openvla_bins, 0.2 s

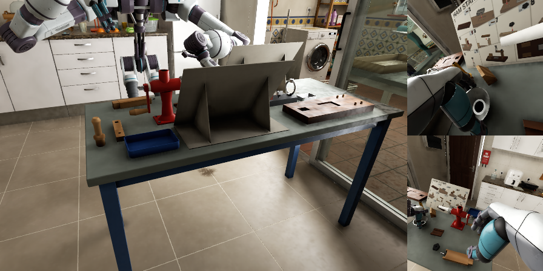R -400 -459 1055, 31 77 56, 39 44 -81, 45, tips 21 26 154, 34 91 155, 9 91 155. L 51 -206 1226, -1 88 47, -89 -23 40, 102, tips 21 3 153, 34 -120 155, 9 -119 154. Base. Camera 1230, 1 -88 -47

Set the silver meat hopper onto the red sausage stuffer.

128 128 128 128 128 128 96 128 128 128 128 128 128 128 128 128 128 128 128 128 128 128 202 128 125 128 128 132 128 128 131 128 128 128 128
